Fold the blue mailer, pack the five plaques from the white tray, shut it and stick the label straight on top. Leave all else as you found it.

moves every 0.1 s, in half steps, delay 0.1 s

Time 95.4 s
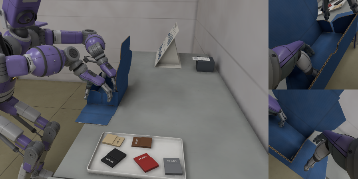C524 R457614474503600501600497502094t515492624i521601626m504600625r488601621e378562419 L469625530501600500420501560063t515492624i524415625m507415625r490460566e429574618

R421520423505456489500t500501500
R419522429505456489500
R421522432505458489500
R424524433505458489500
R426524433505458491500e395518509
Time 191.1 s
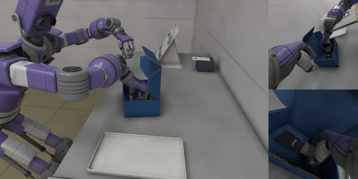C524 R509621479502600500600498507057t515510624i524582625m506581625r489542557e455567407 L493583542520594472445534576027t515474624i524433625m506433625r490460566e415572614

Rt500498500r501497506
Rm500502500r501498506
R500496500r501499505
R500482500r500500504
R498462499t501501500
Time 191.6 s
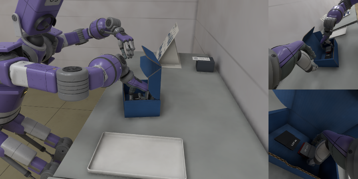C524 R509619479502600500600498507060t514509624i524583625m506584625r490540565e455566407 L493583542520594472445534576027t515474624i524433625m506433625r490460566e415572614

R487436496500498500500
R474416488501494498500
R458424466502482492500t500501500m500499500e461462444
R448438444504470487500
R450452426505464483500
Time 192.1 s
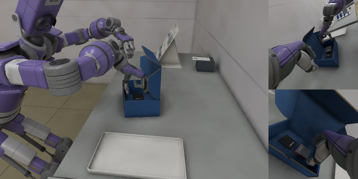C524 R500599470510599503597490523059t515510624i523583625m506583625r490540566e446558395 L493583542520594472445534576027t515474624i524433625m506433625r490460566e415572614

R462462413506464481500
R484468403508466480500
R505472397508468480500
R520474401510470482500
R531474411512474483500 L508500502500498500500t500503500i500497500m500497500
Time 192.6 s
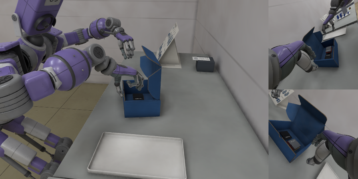C524 R499591447524596515583472548058t515510624i523583625m506583625r490540566e418563373 L493583542520594472445534576027t515474624i524433625m506433625r490460566e415572614

R554472433510478482500 L541498515495482494500t500509500i500491500m500491500
R574472456509482484500e519500508 L577496528490468491500t500514500i500486500m500486500
R592474474509482486500e544498520 L592496533488462490500t500513500i500487500m500487500
R594474487508484488500 L589494525491462489500
R581478510507488492500 L577494501493470489500
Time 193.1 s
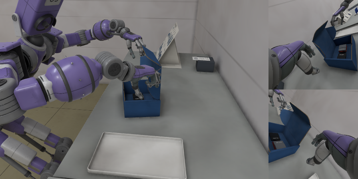C524 R520583436533590529569456558058t515510624i523583625m506583625r490540566e423564375 L512582548533590472430543557056t515489624i524418625m506417625r490460566e420574611

R556488536504494493500 L558496474496480493500
R533494556 L539496449
R515498565501500498500 L523498438499496498500
R506498548 L514500456
R501500523 L506500479
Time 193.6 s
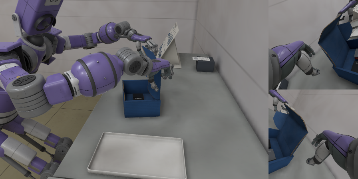C524 R529581450535588532566453559058t515510624i523583625m506583625r490540566e434564383 L522582536539588474427547549059t515490624i524417625m506416625r490460566e431577605

hold
R499500502
hold
hold
R495500524e503490503 L497500476
R490500547e508484509 L494500452e521498486
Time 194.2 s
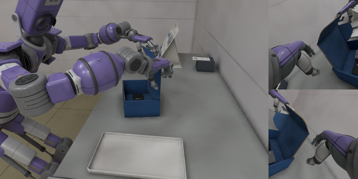C524 R528582452535588532566453559058t515510624i523583625m506583625r490540566e435563383 L522582534539588474427547549059t515490624i524417625m506416625r490460566e433578604

R487500555e513482512 L494500444
R485500554 L494498446
R488500546 L496500453
R489500543 L496500457
R489502536 L493502460
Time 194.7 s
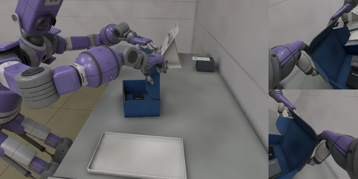C524 R525582466535588532566453559059t514510624i523583625m506583625r490540566e438560386 L521582520539588474427547549059t514491624i524417625m506416625r490460566e439578598

R486504533 L489504467t501499500
R477510520 L479510479
R469516507 L469516491t502498500
R466522500t502502500 L466522494t503498500
R469526499t503502500 L470526497
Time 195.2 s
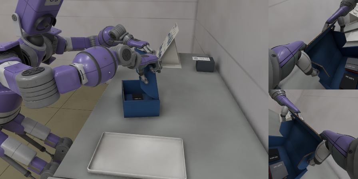C524 R518585470535588532565453559059t513509624i523584625m506583625r490540566e437561385 L515585515539588474427547549059t513491624i524416625m506416625r490460566e439580598

R473532498 L476532497
R478534497 L478534497t503498501
R484538499t503501500e490512491 L482538499502500501500
R487540500e494510494 L488538498e487510509
R492540500 L492540500
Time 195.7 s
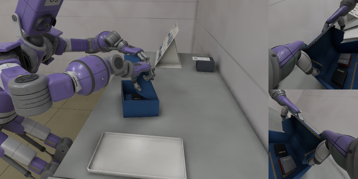C524 R513594470535588532565453559059t516510624i523585625m506583625r490540566e433564382 L509594515539588474427547549059t516490625i524415625m506416625r490460566e435584601

R494536500i501498500 L494536500i500502501
R496526501 L498526499
R500512500i501497500 L500512500i500502500m500501500
Rt500502501i500497501 Lt499495500i500504500m500503500r500500499
Lt500490499i500506499m500505499r500500497
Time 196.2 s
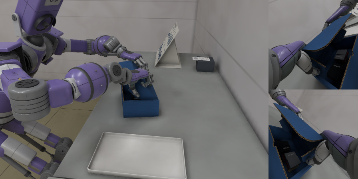C524 R512599470535588532565453559060t516510624i524585625m506583625r490540566e433567381 L508599515539588474427547549058t516489625i524415626m506417625r490460566e433586602

Ri500496500 Lt500486498i499509499m500507499
Rt500501500i500499500 Lt501491499i500507500m500503500r500500497
Rt500506500i499498500m500497500r500500499 Li500508500m500504500r500500497
Rt500511499i499495500m500495499r500500497 Lt501498500
R501500498t501514498i499493499m500494499 L499500504t500499500i500505500m500502500
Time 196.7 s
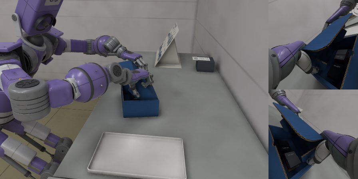C524 R512599470535588532566453559055t515513625i524585626m506581625r490540565e433567381 L508599515539588474427547549046t515481624i524418625m506424625r490460561e433586602

R500502487501498496500t501508499i500495500m500497500r500500497 L497492524t500499500i500501500m500499500r500500501
R497502474505498491500i500493499m500496500r500500497 L497478545499498502500t500500499i500498500m500497500
R495504467507498492500t500501500i500494500 L498456547502490507500t500501500i500496500m500496500
R497508470508500494500t500499500i500495500r500501497 L498440533505484512500t500503500i500498500r500500502
R500516481506500495500t499500500r500501499 L495436509506478514500t500509501i500494500m500493501r500500503
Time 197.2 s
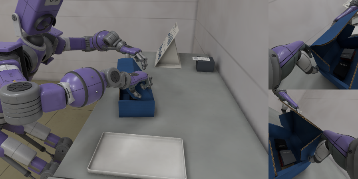C524 R511600464539585536562447558042t516520624i523578625m506575625r490540560e427569378 L507591524536591478421542545049t515482624i524416626m506421625r490460562e430580605

R500522494t499491501i500504500m500507501r500500506 L488440486505474516500i500496500r500500503
R501526498t500490501i500506500m500509501r500499506 L478462456505476516500t500507500i500498500e565472453
R500518500t500492500i500507500r500499505 L483484461503486509500t500503500i500502500r500500501
Rr500500502 L493496483r500500501
R499498502
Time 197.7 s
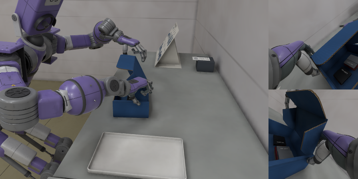C524 R511605463540584537561446557059t515511624i524585625m506584625r490540566e426571377 L504582518529595486411532533062t514492624i524414626m506415626r490460566e441575597

hold
Lt502500500
R500502500 L493498483501496502500
R500506500i500499500 L472496429504484514500
R501508498 L453494381506472521500t502499500
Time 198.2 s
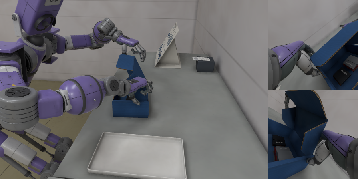C524 R511605463540584537562446557060t514510624i524586625m506584625r490540566e426571377 L501582513526596489408528529064t512494624i524415626m506415626r490460566e447574591

R500508500500500500500 L450494370509470519500e597454354
Ri500499500 L462504378507472517500t513494502e575442360
R501502502500500500500i500499500 L505502506500500500500t520494503i500499500m500498500
Ri501498500 Lt521494503
Lt520493502
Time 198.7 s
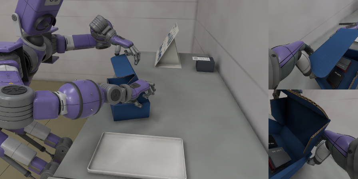C524 R513605459539580545564441550059t514510624i524584625m506584625r490540566e424570376 L495581503520597491405522523066t510495624i524414626m506414626r490460566e455571581

R501500498i500499500 Lt517494501
Lt515493501
Lt512492501
Lt510491501
Lt509490501
Ri500501500 L503506497t508490501
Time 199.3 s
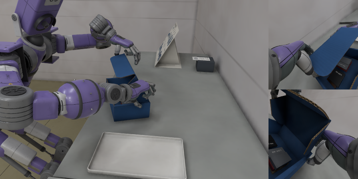C524 R513605458539581544564442550058t515510624i524583625m506584625r490540566e424570376 L494580503520598492405522523066t518495624i524414626m506414626r490460566e455570581

L501510502t507490500
L501514504
R499500502492500498500 L500514506t505491500
L499514510t504493500
L498516512t502494500
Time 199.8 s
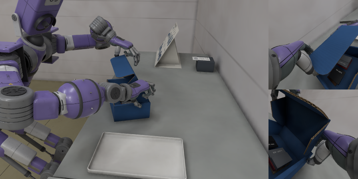C524 R513605458539582542564443551059t515510624i524584625m506584625r490540566e424570376 L494583505520598492405521522061t520489625i524414626m506414626r490460566e453572584

L497518516t501496500
L497518516t500498500
R506496487 L497518516t499499500
R511492470i500499500 L497518518t498500500
R515484459498500499500 L495512530t497501500
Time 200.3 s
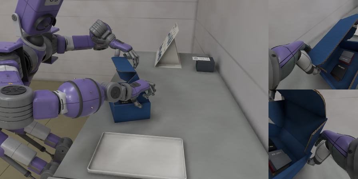C524 R514604456540582541563443552059t515510624i524584625m506584625r490540566e424568376 L493588510520598493405521521059t519488625i524414626m506414626r490460566e449575588

R514480456 L495504544t497499500m500501500
R504470466496494501500 L492496554500504494500t497499500
R494456479491490501500 L490490560496510486500t498495500i500503500m500503500r500500498
R487444488487488502500 L489480564494518473500t499503500r500500499
R484438491487484502500 L490470568491526460500r500500501
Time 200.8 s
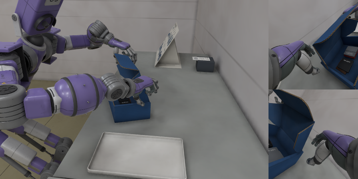C524 R514594447537585538560447560058t515510624i524583625m506584625r490540566e421567374 L491586524531594488410533528055t515485625i524416626m506416626r490460565e432576604

R481440492486484504500 L492476548494522467500r500500501
R484442491487486502500 L496490520496512484500
R492460493491490501500
R497482497
R498492499499498502500 L500500500
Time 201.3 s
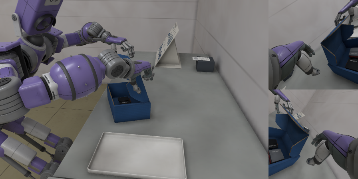C524 R511582445531589533554454571058t515510624i524583625m506584625r490540566e422563374 L491582530543588482419547536059t515490625i524417626m506417626r490460566e417574612

hold
hold
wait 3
R501502498
hold
hold
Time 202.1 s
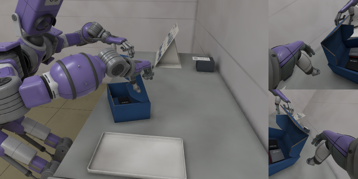C524 R510582445531589534554455571058t515510624i524583625m506584625r490540566e422563374 L490582530543588482419547535059t515490625i524417626m506417626r490460566e417574612

hold
B494498500
B483495500
B474493500
B474494500
B485496500
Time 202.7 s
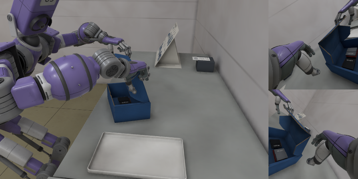C524 R502582443531589534554455571058t515510624i524583625m506584625r490540566e412563372 L482582528543588482419547535059t515490625i524417626m506417626r490460566e408574610

hold
hold
hold
hold
hold
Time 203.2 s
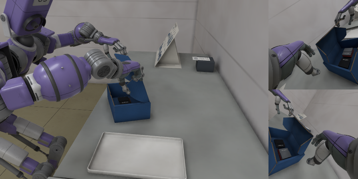C524 R501582443531589534554455571058t515510624i524583625m506584625r490540566e412563372 L480582528543588482419547535059t515490625i524417626m506417626r490460566e407574610

hold
R527502515504502501500 L531500487500502500500
R545502531507502504500 L559500472500504500500
R532504545 L555502458500504500500
R506502554502502501500 L537502449
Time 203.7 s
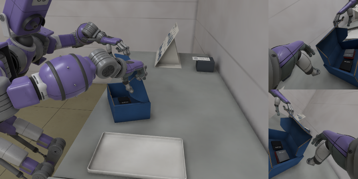C524 R506582447529589536556454569058t515510624i524583625m506584625r490540566e418563376 L488582524542589481419546537059t515490625i524417626m506417626r490460566e418578604

R489502549 L516502448499502498500
R484504539 L506504454
R484506537e503488503 L503506457500500500500
R486506533e503488503 L502506461
R482510526e500494500 L496510465t500499500e524504478
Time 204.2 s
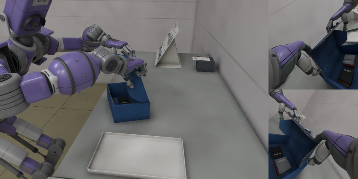C524 R504583459530588536556453568059t514510624i524583625m506584625r490540566e420561378 L492583511542588480420547538060t515491625i524417626m506417626r490460566e429582595

R478518516e495502496 L490516472
R477524506e485502489 L482522484
R476530497 L476528490
R476532495t502501501i500501500 L476532495t502498500
R481534494499500502500 L478534495501500502500
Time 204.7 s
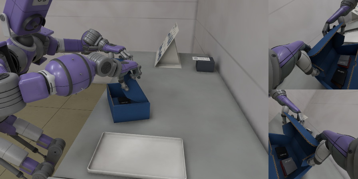C524 R498589461530588536556453568059t514510624i524584625m506584625r490540566e417562375 L488589506543588480420547538059t514491625i524417626m506417626r490460566e430585594

R485528489492500506500t503501501i500499500 L480530504503500509500
R488520484486500512500t503501500 L482522511507500517500
R493512488488500511500 L487514509506500514500
R498506493 L494508505504500507500t501498500
R499504496498500501500t501502500i500497500 Li500503500
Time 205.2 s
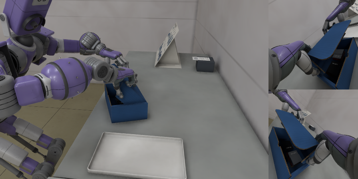C524 R494595458524592529559462571060t516510625i524585625m506584625r490540566e416562375 L483595507534593484416538539060t515490625i524414625m506417626r490460566e429585595

hold
R500500500t499501500 Lt501499499i499504499
Ri499496500 Li499505499
Li499505500
R495504496494500505500t499500500i499496500 L494504500504500507500
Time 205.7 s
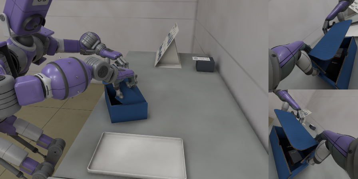C524 R494595458524593529559463572059t515511625i523584625m506584625r490540566e416562375 L483595507534593484416537539058t516489624i523416625m506417626r490460566e429585595

R490510493489498509500i500496500 L487508500507500512500
R488512490486498512500 L485512502509502517500t499501501i500504500
R488512490486500512500 L487514502509502517500
R488516492486500512500 L487516502509500517500
R492516493486500512500 L489518501507500517500i501501500
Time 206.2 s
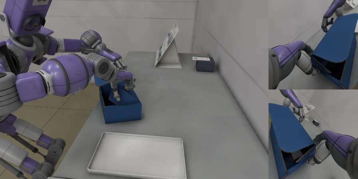C524 R491598455514597518561477576058t515511625i523582625m506584625r490540566e417560376 L479599508520598491412522542058t515490624i523418625m506417626r490460566e432583592

R493520496486500512500i500499500 L492518500507500517500
R494520498487500509500 L494520500506500514500
R492522498489500509500 L494522500507500512500
R495520496489500509500 L494520500507500512500
R499512498 L496512499i499501501
